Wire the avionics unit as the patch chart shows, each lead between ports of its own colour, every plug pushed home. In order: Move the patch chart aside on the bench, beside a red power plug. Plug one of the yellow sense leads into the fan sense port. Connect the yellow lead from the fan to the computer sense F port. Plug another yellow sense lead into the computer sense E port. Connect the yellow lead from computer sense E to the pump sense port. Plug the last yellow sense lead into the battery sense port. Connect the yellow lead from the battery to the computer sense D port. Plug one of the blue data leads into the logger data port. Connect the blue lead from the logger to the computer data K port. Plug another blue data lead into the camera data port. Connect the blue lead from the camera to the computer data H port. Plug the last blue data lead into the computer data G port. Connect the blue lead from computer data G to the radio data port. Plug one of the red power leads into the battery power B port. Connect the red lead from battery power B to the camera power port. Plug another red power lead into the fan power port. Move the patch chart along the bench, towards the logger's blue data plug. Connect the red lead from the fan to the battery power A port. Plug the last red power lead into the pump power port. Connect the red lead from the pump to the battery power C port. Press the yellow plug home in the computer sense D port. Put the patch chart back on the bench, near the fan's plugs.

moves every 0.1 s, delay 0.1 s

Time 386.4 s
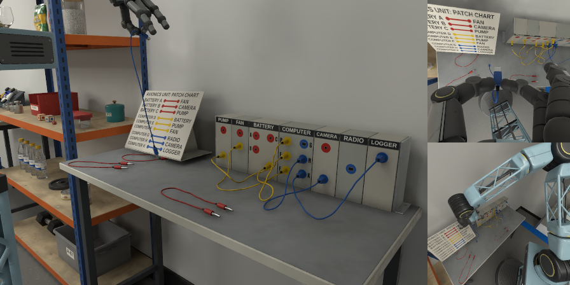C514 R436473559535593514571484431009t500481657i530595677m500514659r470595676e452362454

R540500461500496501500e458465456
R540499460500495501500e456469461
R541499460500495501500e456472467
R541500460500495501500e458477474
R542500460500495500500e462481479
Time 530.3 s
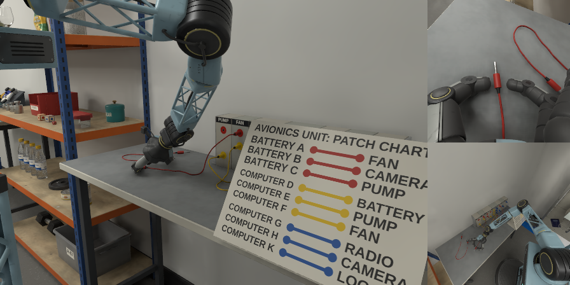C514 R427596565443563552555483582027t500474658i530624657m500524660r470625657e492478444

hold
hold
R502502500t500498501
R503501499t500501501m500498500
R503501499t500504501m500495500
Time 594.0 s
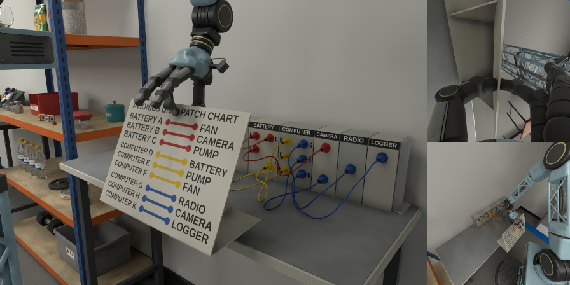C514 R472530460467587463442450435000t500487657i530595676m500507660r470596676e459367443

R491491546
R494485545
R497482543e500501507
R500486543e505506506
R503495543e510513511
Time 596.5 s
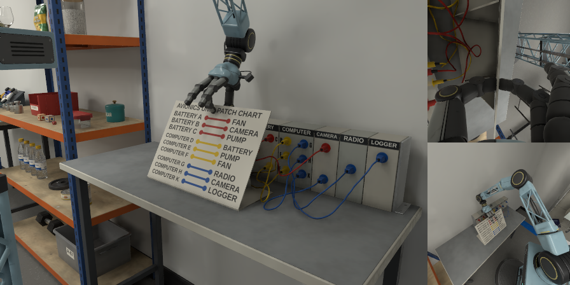C514 R496540530465586463442449436000t500487657i530595676m500507660r470596676e478407475

R500500500
hold
Rt500515490m500477483r500499500
Rt500505497m500491495
Rt500499500m500499500r500501500
Rm500501500r500501500
Rt500499500
hold
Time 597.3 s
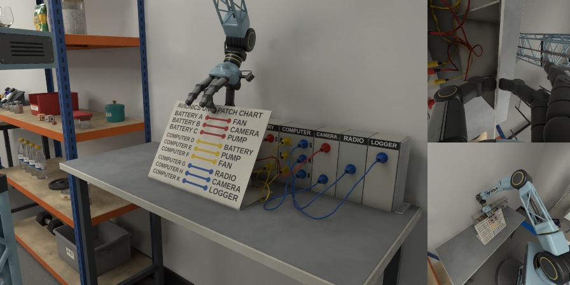C514 R496540530466587463442450436000t500485658i530595676m500509660r470596676e478408475

Rt500497500m500502500
Rt500493500i500510495m500509500r500509495
Rt500488501i500519489m500514500r500517490
Rt500488500i500520488m500513500r500517490
Rt500489500i500518488m500511500r500515490
Rt500490500i500512491m500510500r500512491
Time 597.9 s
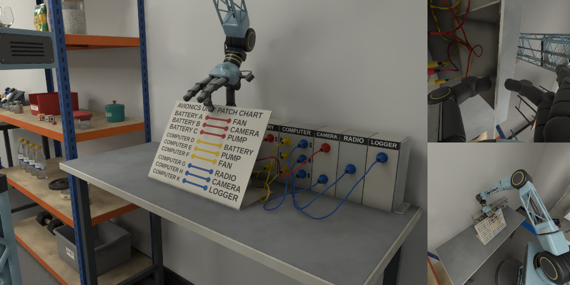C514 R496540530466587463442450436026t500473658i530614665m500522660r470613666e478408475

Rt500494500i500508494r500509493
Rt500497500r500506495
R500499500t500500501i500502498
R502493503t500501500
R505485506i500501499r500501499
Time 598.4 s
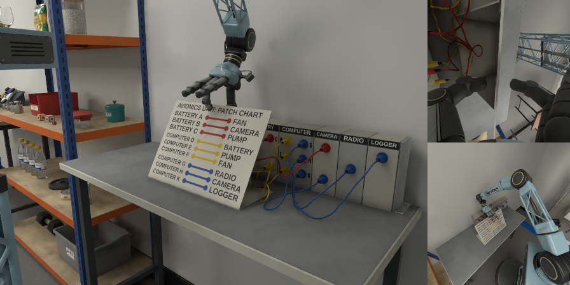C514 R496540530466587463442450436041t500467658i530623658m500530660r470624658e478407475

R507476509i500504496
R509471510
R511466512
R511466512e497494500
R507477508e500499498
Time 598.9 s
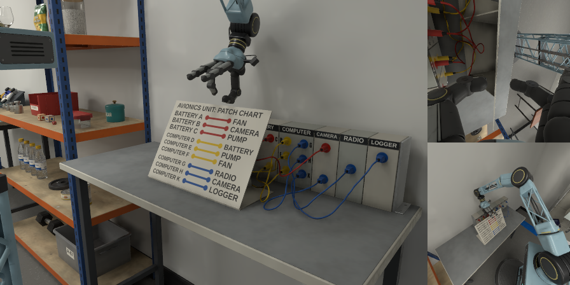C514 R500528534466587463442450436040t500467657i530622659m500531660r470625657e476404475

hold
hold
hold
hold
hold
R495491494t500497500m500503500
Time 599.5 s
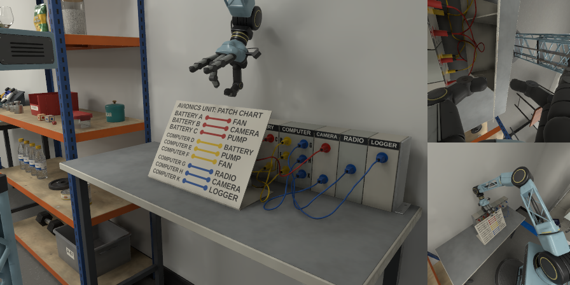C514 R502522537466587463442450436040t500467657i530622659m500531660r470625657e476403475

R489480488t500493505m500507504
R484471483t500490510m500510509
R482468481t500489514m500511514
R483469482t500490513m500508512
R485472483m500506508
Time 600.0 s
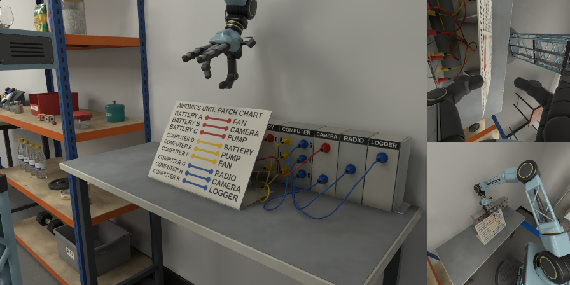C514 R496512530467587464442451435061t500458667i530622659m500542670r470625657e472392468

R487476485t500497504
R489480488t500499501
R494488493
hold
Rt500500499
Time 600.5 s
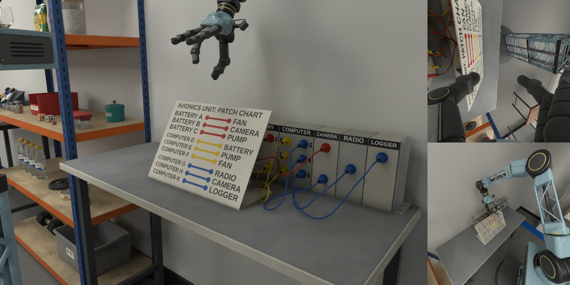C514 R490501524467587464442451435075t500450676i530622659m500548678r470625657e466381461

hold
Rt500499500
hold
hold
hold
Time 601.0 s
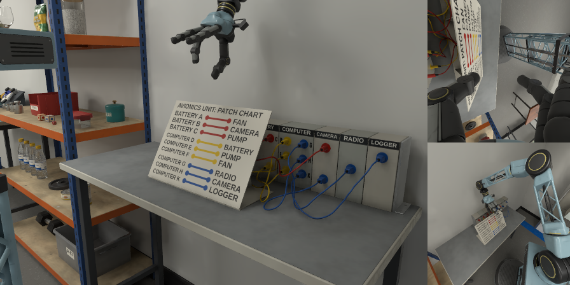C514 R490501524466587463442450436075t500450676i530622659m500548678r470625657e467381461

hold
hold
hold
hold
hold
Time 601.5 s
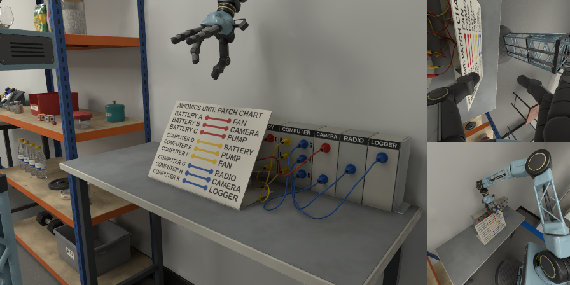C514 R490501524466587463442450436075t500450676i530622659m500548678r470625657e467381461

hold
hold
hold
hold
hold
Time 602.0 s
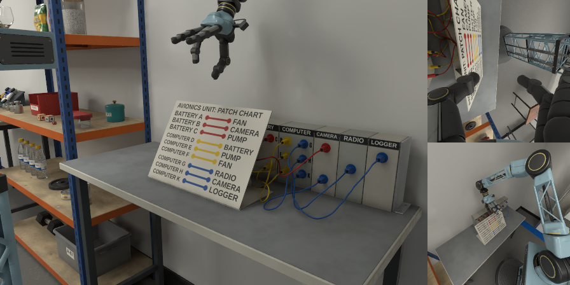C514 R490501524466587463442450436075t500450676i530622659m500548678r470625657e467381461

done
